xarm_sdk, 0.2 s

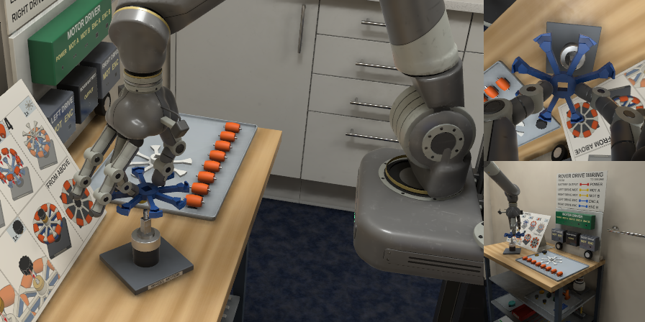R 522 126 962, 0 -1 -100, 64 77 -1, 29, tips 0 -28 176, 30 112 166, 0 25 178, -30 112 166. Camera 221 1160 1640, 12 -85 -51, -99 -16 5
arm.set_servo_cartesian([522.2, 126.3, 962.5, -179.5, 0.4, 140.1])
arm.set_gripper_position(163)
arm.move_thumb(0.0, -27.8, 175.7)
arm.move_index(30.3, 112.1, 166.4)
arm.move_middle(0.0, 24.6, 178.0)
arm.move_ring(-30.3, 112.1, 166.4)

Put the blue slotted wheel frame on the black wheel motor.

arm.set_servo_cartesian([519.1, 150.5, 958.4, -180.0, 0.2, 138.1])
arm.set_gripper_position(81)
arm.move_thumb(0.0, -22.9, 174.1)
arm.move_index(30.3, 111.8, 166.6)
arm.move_middle(0.0, 16.8, 175.4)
arm.move_ring(-30.3, 111.8, 166.6)
